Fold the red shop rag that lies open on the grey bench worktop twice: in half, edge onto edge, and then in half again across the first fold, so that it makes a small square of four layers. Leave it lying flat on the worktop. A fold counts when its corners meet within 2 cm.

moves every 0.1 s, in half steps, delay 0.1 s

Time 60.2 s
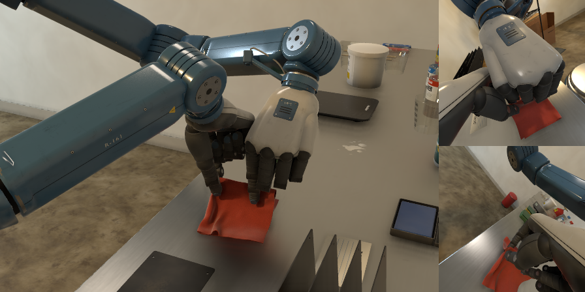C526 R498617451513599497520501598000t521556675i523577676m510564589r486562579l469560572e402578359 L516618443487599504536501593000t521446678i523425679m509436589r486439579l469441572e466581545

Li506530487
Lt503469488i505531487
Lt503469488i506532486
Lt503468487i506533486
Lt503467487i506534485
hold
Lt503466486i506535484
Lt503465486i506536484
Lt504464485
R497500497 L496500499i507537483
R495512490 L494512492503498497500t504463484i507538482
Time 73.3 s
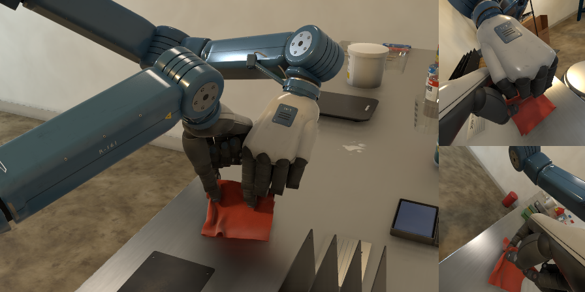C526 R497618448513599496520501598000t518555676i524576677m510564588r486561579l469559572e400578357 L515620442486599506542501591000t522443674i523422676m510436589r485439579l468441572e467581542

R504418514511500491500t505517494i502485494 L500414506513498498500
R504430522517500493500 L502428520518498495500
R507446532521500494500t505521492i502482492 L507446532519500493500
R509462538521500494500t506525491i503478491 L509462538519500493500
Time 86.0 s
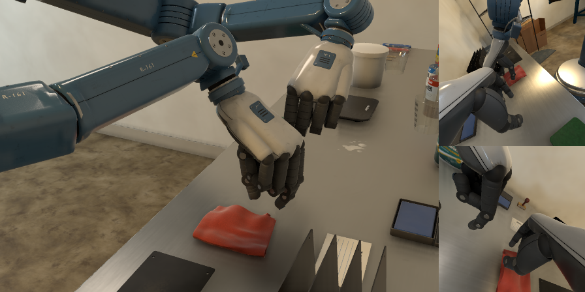C526 R521617442497600501584503446016t521540676i522593678m509562605r486557594l469555584e418558373 L537607478485599505541502591034t521472677i521395679m509438606r486443594l470445585e471566558

R457430491t500489500i499511500e505434464
R442434486t500491500i499509500e496458461
R431442485e486480458
R426450483i500502500e483488459
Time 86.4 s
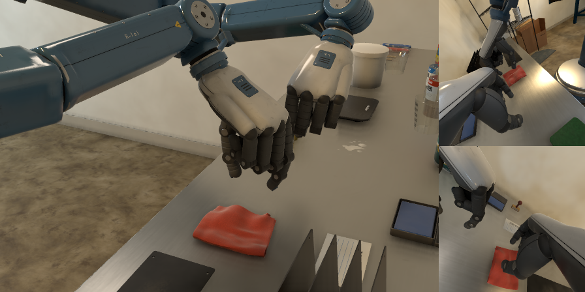C526 R513604440499600501584502446034t521528676i521605678m508562605r486557594l469555584e418545364 L537607478485599505541502591034t521472677i521395679m509438606r486443594l470445585e471566558

R421462484e482490459
R422472482m501500500
R428478484
R447486488
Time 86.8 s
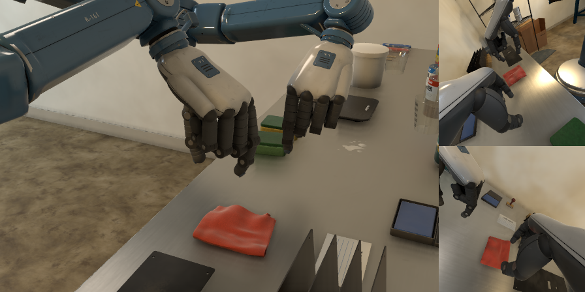C526 R497596436499600501584501446038t521526676i522607678m508562605r486557594l469555584e413543353 L537607478485599505541502591034t521472677i521395679m509438606r486443594l470445585e471566558

R473494494
R492498500
hold
hold
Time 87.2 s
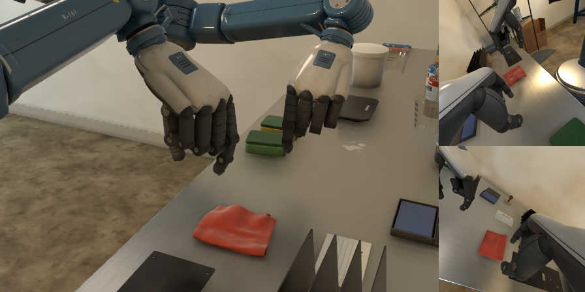C526 R491595434498600501584502446038t521526676i521607678m509562605r486557594l469555584e411543350 L537607478485599505541502591034t521472677i521395679m509438606r486443594l470445585e471566557

R507500504t500504500i500496500
R515506511500498500500t500505500i500495500
R520510517t500505500i500495500
R524514516499498497500t500505500i500495500
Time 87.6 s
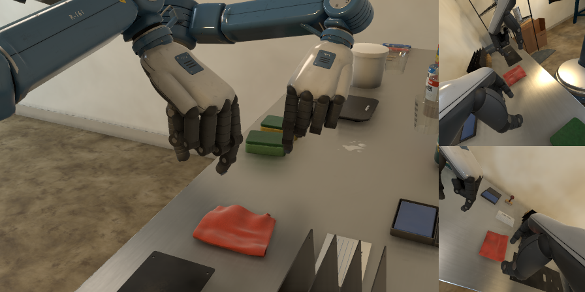C526 R493596436497600501585503447032t521529677i522603678m509562605r486557594l469555584e413543353 L537607478485599505541502591034t521472677i521395679m509438606r486443594l470445585e471566557

R524516518t500504500i500495500
R524520518501496498500t500504500i500495500
R524524516501496498500t500504500i499495500e510506522
R522528515t500504500i499495500
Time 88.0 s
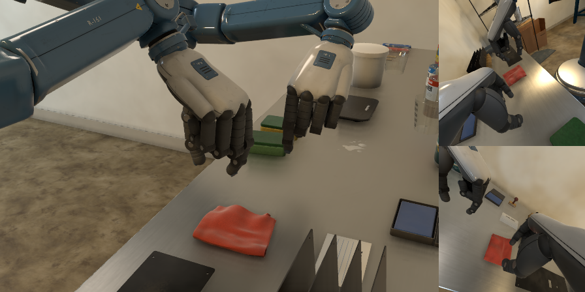C526 R499599440497600501585503448025t521534677i522598678m509562605r486557594l469555584e415545357 L537607478485599505541502591034t521472677i521395679m509438606r486443594l470445585e471566558

R520530515499498496500t500504500i500495500
R517532514t500504500i500494500
R513534511501496496500t500504500i500494500
R510536507t500504500i500494500
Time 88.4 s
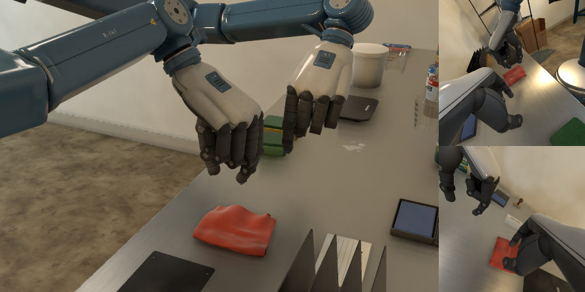C526 R504607443498600500587502450016t521539677i521591678m509562605r486557594l469555584e417548362 L537607478485599505541502591034t521472677i521395679m509438606r486443594l470445585e471566558

R505536504501498498500t500504500i501494500
R501534503501498498500t500504500i501494500
R499530502t500504500i501494500e498512506
R497526501499498497500t500505500i501494500
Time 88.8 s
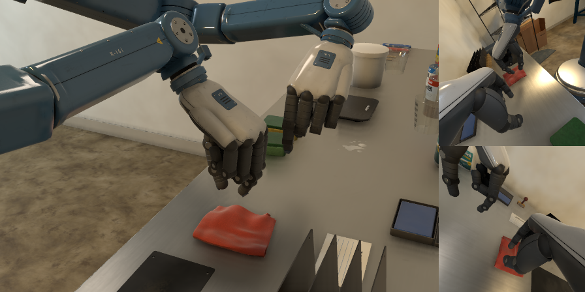C526 R506614444498600500587502452009t521543677i522585679m509562605r486557594l469555584e416551363 L537607478485599505541502591034t521472677i521395679m509438606r486443594l470445585e471566558

R496514501499498497500t500505500i501494500
R496504499501498498500t500505500i501494500
Rt499505500i500494500
Rt500505500
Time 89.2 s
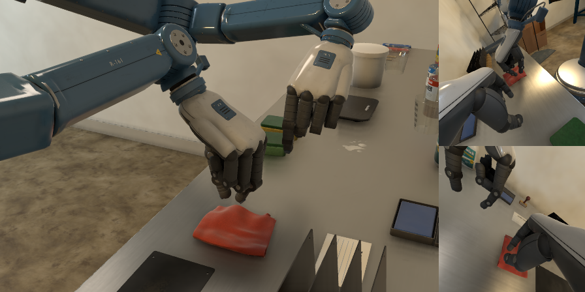C526 R506618445499600500588500453000t522549677i523577679m509562605r486557594l469555584e416552363 L537607478485599505541502591034t521472677i521395679m509438606r486443594l470445585e471566558

R498498499t500505500
R498510499t500505500
R498522499501500498500t500505500
R496526499t500502499i500498499
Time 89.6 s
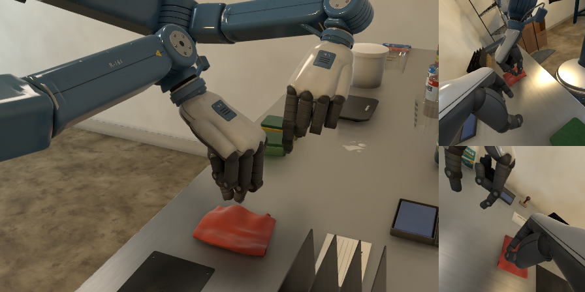C526 R506619444499600500588501453000t521555677i523574679m509562605r486557594l469555584e416553363 L537607478485599505541502591034t521472677i521395679m509438606r486443594l470445585e471566557

R496522499t501510496i502489496m500500498r500500498l501500499
R496518499t501513496i503484495m500499495r500500496l501501496
R498514499t503526490i505472488r500500496
R498508499t504537483i507461480m500500495r500500496l501501496
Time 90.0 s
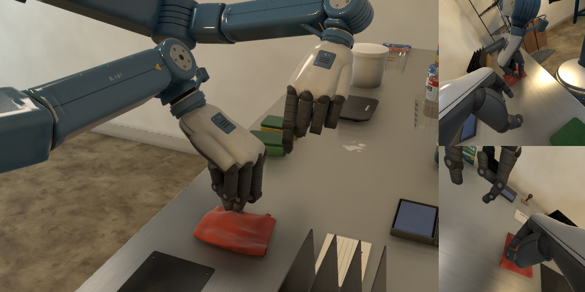C526 R506625444500600500588500453000t521557676i524572678m509561602r486557591l470556582e415556364 L537607478485599505541502591034t521472677i521395679m509438606r486443594l470445585e471566557

Rm500500495r500500496l501501497
Rr500500496l501501497
R496502499m500500496r500501496l500501497
Rm500500496r500501496l500501497
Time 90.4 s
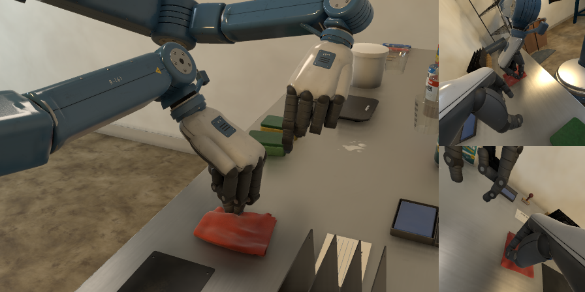C526 R506625444500600500588500453000t521558676i525571678m509561596r486557586l470557578e415557364 L537607478485599505541502591034t521472677i521395679m509438606r486443594l470445585e471566557

R496502499m500500496r500501496l500501497
Rm500501496r499501496l500501497
Rr499501497
Rm500502498r499502498l500501498
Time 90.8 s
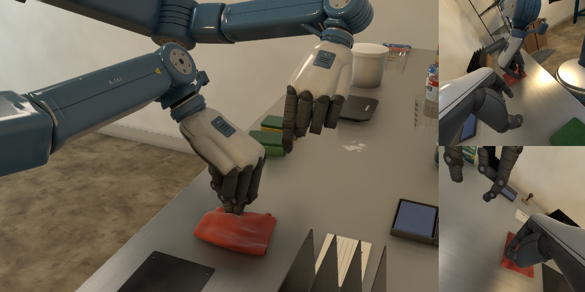C526 R506625444500600500588500453000t521558676i525571678m509562591r486558581l469559574e415557364 L537607478485599505541502591034t521472677i521395679m509438606r486443594l470445585e471566557

Rm500502498
Rt505535484i507463481m500501499
R496494501t503520491i503480490m500499503r500500502l501499502
R496486499t501489500i499512501m500497510r500499505l501498505
R496478499t501472501i498530501m499500511r500498511l502496508
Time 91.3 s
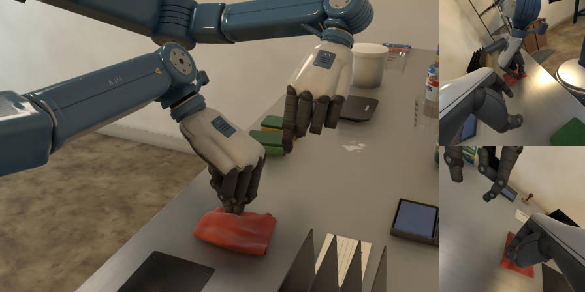C526 R506625445500600500588500453000t521557676i524571678m509564590r486560580l469559573e415557364 L537607478485599505541502591034t521472677i521395679m509438606r486443594l470445585e471566557

R496470499t501472502m499500512l501497509
R494460498t500478501i498525500r500499506
R491450495m500499504r500500503l500500504
R485440489r500500503e504470487
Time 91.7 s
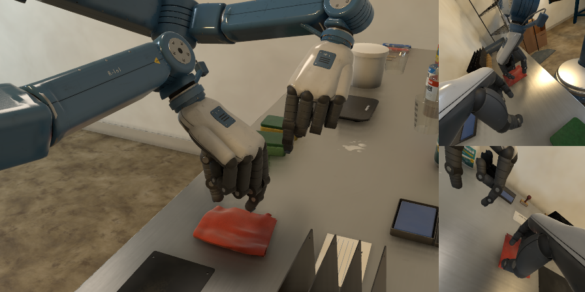C526 R506619444500600500588500453033t522529677i522604679m508562605r486557592l470555583e415553362 L537607478485599505541502591034t521472677i521395679m509438606r486443594l470445585e471566558

R478436483r500500502e500468479
R469438473t500499500e494470471
R458440468
R451446462
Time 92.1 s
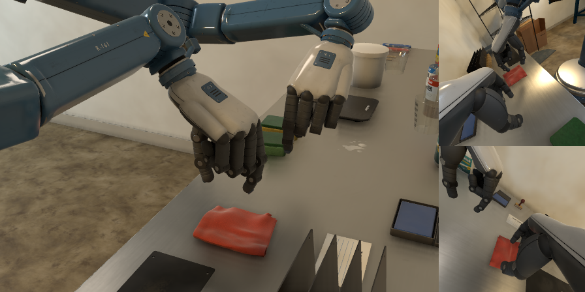C526 R501606440501600500588499453037t522526677i521607678m509562605r486557594l470555585e413547355 L537607478485599505541502591034t521472677i521395679m509438606r486443594l470445585e471566557

R447454460
R447462460
R447468460e476484457
R451474462
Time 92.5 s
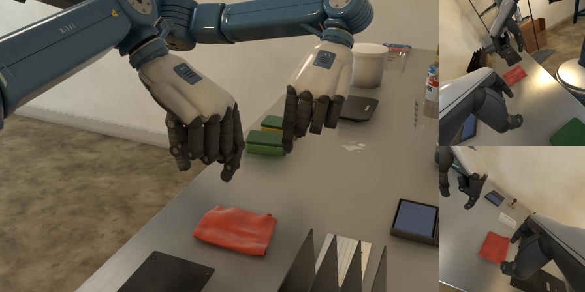C526 R492598433501600500588499453037t522526677i521607678m509562605r486557594l470555585e409545347 L537607478485599505541502591034t521472677i521395679m509438606r486443594l470445585e471566558

R458480468
R472488481
hold
hold
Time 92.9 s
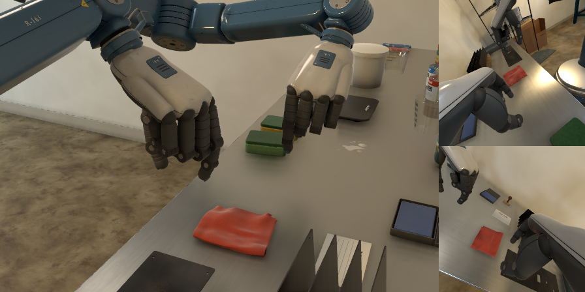C526 R484594427501600500588499453037t522526677i521607678m509562605r486557594l470555585e404543339 L537607478485599505541502591034t521472677i521395679m509438606r486443594l470445585e471566558

hold
hold
hold
hold
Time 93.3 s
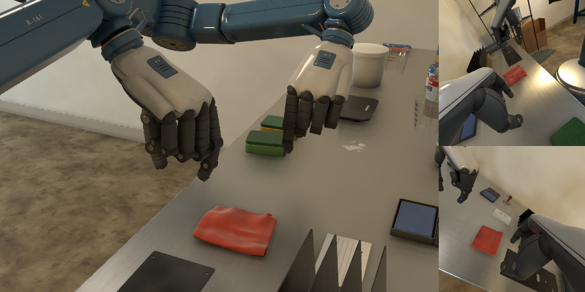C526 R484594427500600500588500453037t522526677i521607678m509562605r486557594l470555585e405543340 L537607478485599505541502591034t521472677i521395679m509438606r486443594l470445585e471566557

hold
hold
hold
hold
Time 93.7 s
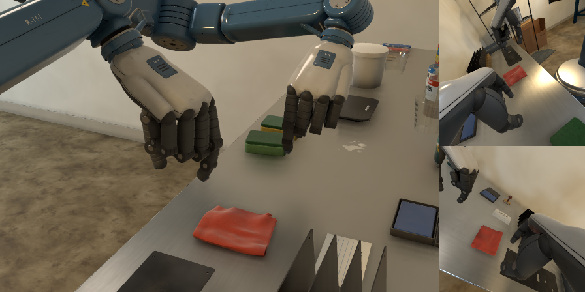C526 R484594427500600500588500453037t522526677i521607678m509562605r486557594l470555585e405543340 L537607478485599505541502591034t521472677i521395679m509438606r486443594l470445585e471566557

hold
hold
hold
hold
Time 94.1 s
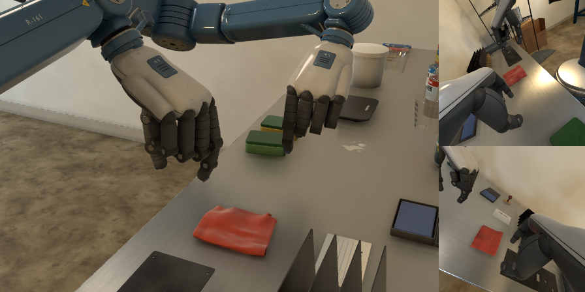C526 R484594427500600500588500453037t522526677i521607678m509562605r486557594l470555585e405543340 L537607478485599505541502591034t521472677i521395679m509438606r486443594l470445585e471566557

done
